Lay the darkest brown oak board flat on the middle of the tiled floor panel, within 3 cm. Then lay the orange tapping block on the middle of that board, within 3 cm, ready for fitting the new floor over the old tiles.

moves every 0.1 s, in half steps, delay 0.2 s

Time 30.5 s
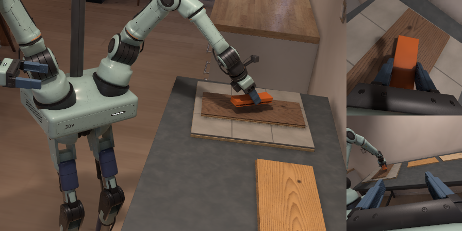C529 R412675609600507503503505400094e363619661 L596724697556579523539500408050e507630699

L500534502500498500500
L500520502
hold
hold
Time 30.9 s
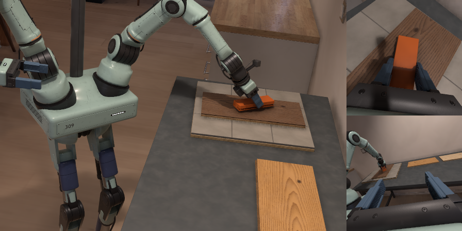C529 R412675609600507503503505400094e363619661 L598731701556579525541500409050e511634695

L498500498
hold
L498500500500500500530
L500500500
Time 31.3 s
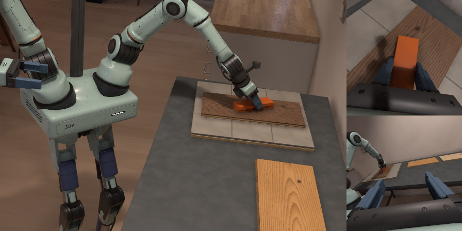C529 R412675609600507503503505400094e363619661 L598732701556579525542500409050e511635695

hold
hold
L498496500
L494480495
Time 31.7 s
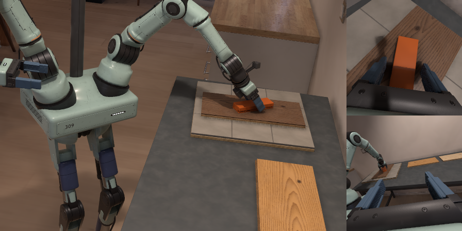C529 R412675609600507503503505400094e363619661 L598732701556579525542499409080e511635695

L487458492
L478428485
L468402482
L462386482e444446568
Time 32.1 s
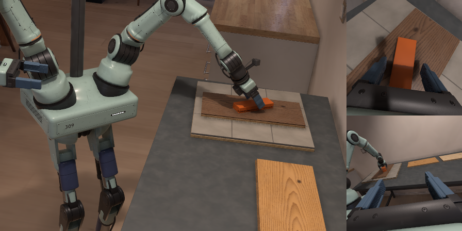C529 R412675609600507503503505400094e363619661 L596725700556579525541500409080e508630699

L459384485
L467404488
L477428491
L489460495
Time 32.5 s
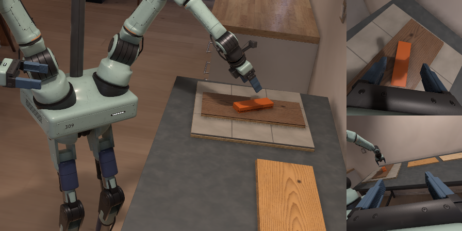C529 R412675609600507503503505400094e363619661 L589705696556579524541499409080e499622712

hold
hold
hold
hold
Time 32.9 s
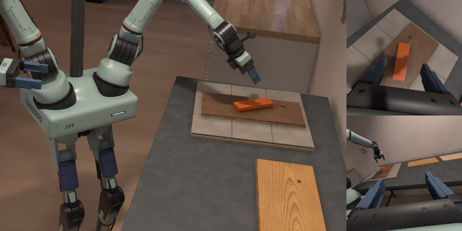C529 R412675609600507503503505400094e363619661 L588700696556579525541499409080e497620716

hold
hold
hold
hold
